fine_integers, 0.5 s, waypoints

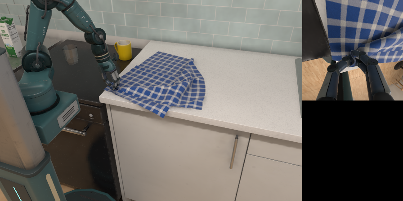R 340 -141 83, -1 -22 -97, -7 -97 22, 0, tips 0 -4 123, 10 6 124, -10 3 123. Camera -503 -665 699, 75 31 -58, 36 -93 -4
34022,-14108,8334,29137,-997,-84,0,0,-378,12285,967,602,12449,-967,259,12296

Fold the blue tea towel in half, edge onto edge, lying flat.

34324,-13778,8134,29184,-979,-81,0,0,2224,10483,967,-1699,11150,-967,-1541,11196
